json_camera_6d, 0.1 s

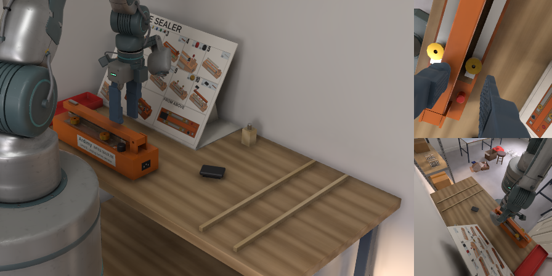R -193 -63 1753, -5 88 47, 60 -35 72, 42. Base. Camera 895, 4 -88 -47
{"arm": {"position": [-0.193, -0.063, 1.753], "rotation": [-0.797, -0.317, 0.514, 0.602, -0.353, 0.716], "gripper": 0.042}, "base": [0.000, 0.000, 0.000]}

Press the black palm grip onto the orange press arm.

{"arm": {"position": [-0.146, -0.051, 1.747], "rotation": [-0.842, -0.284, 0.458, 0.538, -0.379, 0.753], "gripper": 0.042}, "base": [0.000, 0.000, 0.000]}
